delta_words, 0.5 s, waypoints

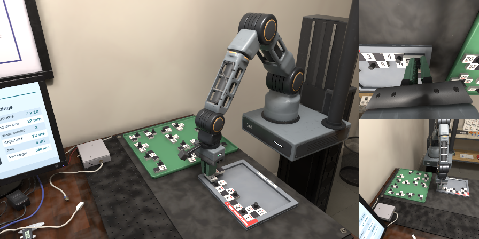R 78 616 827, -1 100 -1, -62 0 78, 11. Base. Camera 1441, -2 45 89, 100 4 0

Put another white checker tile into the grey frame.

R left 1 down 8 away 1 close 11 B500500500
